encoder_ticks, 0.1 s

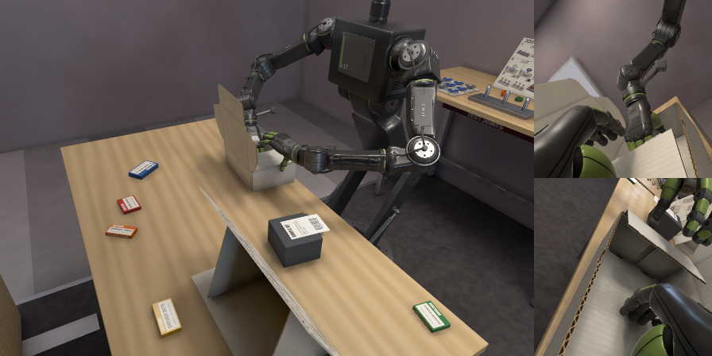R joints 48 41 -73 94 78 -48 -34, 439 -91 16, 2 1 -100, 24 97 1, 71, tips 13 2 124, 21 88 125, 4 87 125, -13 90 122, -28 91 108. L joints 34 41 -52 91 128 -45 -84, 442 44 117, 9 -65 -75, -10 75 -66, 89, tips 15 12 123, 21 -91 126, 4 -93 126, -12 -92 121, -28 -94 107. Torso joints 473. Base. Camera 1045 998 729, -44 -72 -53, -87 50 3
2594,2511,1223,3120,2934,1507,1658,71,13,2,124,21,88,125,4,87,125,-13,90,122,-28,91,108,2432,2514,1456,3085,3506,1538,1091,89,15,12,123,21,-91,126,4,-93,126,-12,-92,121,-28,-94,107,473,0,0,2048

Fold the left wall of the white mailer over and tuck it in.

2575,2509,1219,3099,2948,1525,1626,68,15,6,124,21,88,125,4,89,126,-12,89,121,-28,91,108,2411,2506,1482,3068,3535,1517,1054,80,15,12,123,21,-81,125,4,-81,126,-12,-80,121,-28,-82,109,472,0,0,2048
